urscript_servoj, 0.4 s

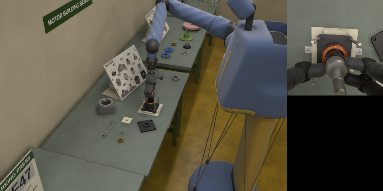R joints 105 29 -116 123 -66 1 102, 609 -76 130, 1 4 -100, 20 98 4, 29, tips 0 -26 158, 15 25 161, -15 25 161. Torso joints 750. Base. Camera 417 1676 1319, 11 -82 -56, -99 -14 0
servoj([1.8354, 0.5119, -2.0208, 2.1466, -1.1474, 0.0088, 1.7847])
rq_move(207)
set_thumb([0.000, -0.026, 0.158])
set_index([0.015, 0.025, 0.161])
set_middle([-0.015, 0.025, 0.161])
set_torso([0.750])
set_base([0.000, 0.000, 0.0000])

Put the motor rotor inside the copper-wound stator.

servoj([1.8094, 0.5318, -2.0238, 2.1503, -1.1206, -0.0320, 1.7663])
rq_move(231)
set_thumb([0.000, -0.011, 0.152])
set_index([0.015, 0.012, 0.155])
set_middle([-0.015, 0.012, 0.155])
